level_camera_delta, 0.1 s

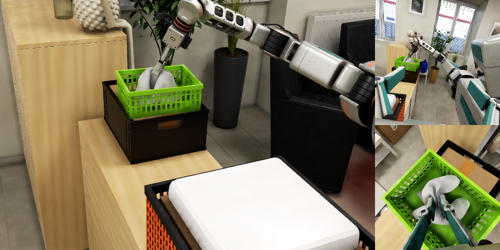R -81 571 1491, -43 90 12, 28 0 96, 13. L 505 333 860, -34 7 94, 94 0 34, 144. Camera 1662, 2 47 88, 100 -4 0

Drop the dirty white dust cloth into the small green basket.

R500500500500501500494 L500500500
